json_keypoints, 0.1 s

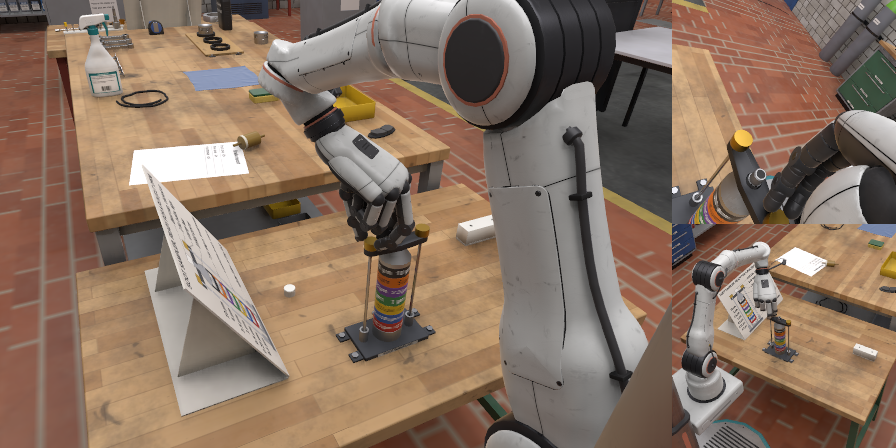R 523 -11 257, 1 -1 -100, -70 -71 0, 14, tips 21 49 176, 33 81 178, 8 86 177, -14 61 80, -31 59 72. Base. Camera -100 295 725, 78 -30 -55, -34 -94 3
{"arm": {"points": [522.0, -10.1, 376.6, 534.6, 1.0, 256.6, 510.8, -23.0, 256.6], "thumb": [20.6, 48.5, 176.2], "index": [33.1, 80.7, 177.6], "middle": [8.2, 86.4, 176.8], "ring": [-14.2, 60.6, 79.6], "little": [-31.0, 59.4, 72.1]}, "base": [0.0, 0.0, 0.000]}

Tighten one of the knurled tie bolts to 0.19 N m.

{"arm": {"points": [521.6, -10.7, 374.8, 529.6, -4.9, 254.8, 513.1, -16.8, 254.8], "thumb": [20.7, 61.2, 172.4], "index": [32.4, 76.0, 175.9], "middle": [8.5, 81.4, 175.2], "ring": [-14.9, 60.6, 79.8], "little": [-30.2, 59.0, 72.5]}, "base": [0.0, 0.1, 0.000]}
